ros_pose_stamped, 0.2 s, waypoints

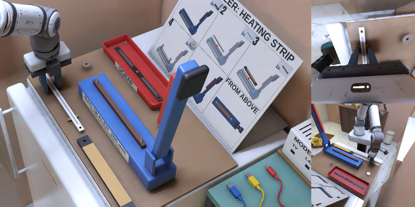R 538 298 28, 0 0 -100, 99 -15 0, 28. Base. Camera 73 -575 1077, 46 46 -76, 75 -66 6
pose: {position: {x: 0.5380, y: 0.2978, z: 0.0284}, orientation: {x: -0.759, y: -0.651, z: 0.000, w: 0.000}}
gripper: {position: 0.0278}
base: {forward: 0.0000, left: 0.0000, turn_left: 0.000}

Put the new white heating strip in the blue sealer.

pose: {position: {x: 0.5379, y: 0.2978, z: 0.0284}, orientation: {x: -0.759, y: -0.651, z: 0.000, w: 0.000}}
gripper: {position: 0.0000}
base: {forward: 0.0001, left: 0.0000, turn_left: 0.000}
